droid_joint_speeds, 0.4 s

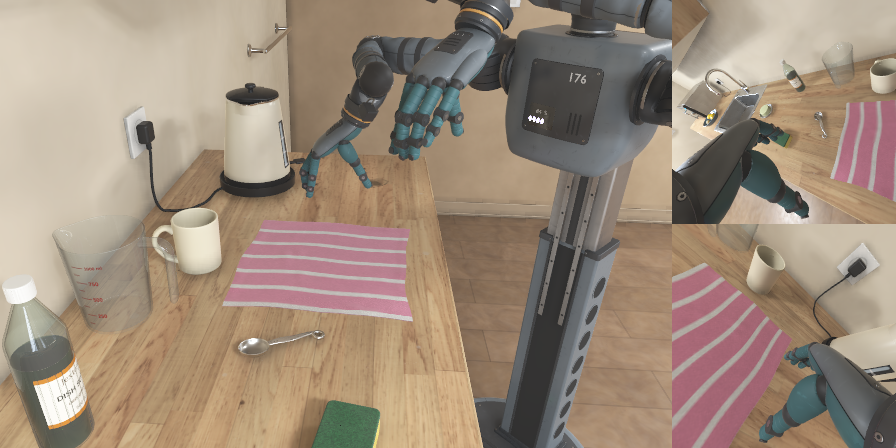R joints 63 82 -65 135 59 -95 94, 345 -306 89, -15 10 -98, 70 -69 -18, 96, tips 15 -12 123, 21 106 124, 4 106 125, -13 107 122, -28 104 102. L joints 120 20 -88 99 -97 91 -102, 450 -2 294, 0 0 -100, -100 0 0, 96, tips 15 12 123, 21 -106 124, 4 -106 125, -13 -107 122, -28 -104 102. Torso joints 786. Camera 982 429 519, -58 -67 -47, -76 65 1

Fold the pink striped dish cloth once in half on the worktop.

[0.51, -0.30, -0.61, 0.15, -0.35, -0.26, 0.50, 0.00, 0.000, 0.000, 0.000, 0.000, 0.000, 0.000, 0.000, 0.000, 0.000, 0.000, 0.000, 0.000, 0.000, 0.000, 0.000, 0.01, -0.01, 0.01, -0.02, 0.01, 0.01, -0.01, 0.00, 0.000, 0.000, 0.000, 0.000, 0.000, 0.000, 0.000, 0.000, 0.000, 0.000, 0.000, 0.000, 0.000, 0.000, 0.000, -0.007]
